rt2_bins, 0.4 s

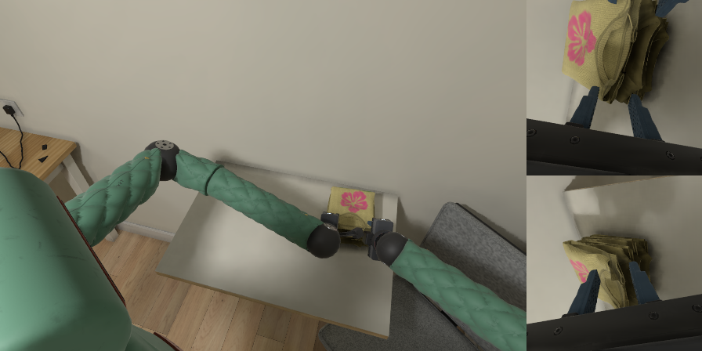R 729 -315 93, 66 29 -69, -68 -14 -72, 42. L 707 -201 91, 73 1 -68, -68 -14 -72, 42. Base. Camera 47 -284 1017, 62 29 -73, 38 -92 -4

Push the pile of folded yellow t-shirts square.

0 121 125 134 127 138 128 158 121 127 135 125 139 128 157 128 128 128
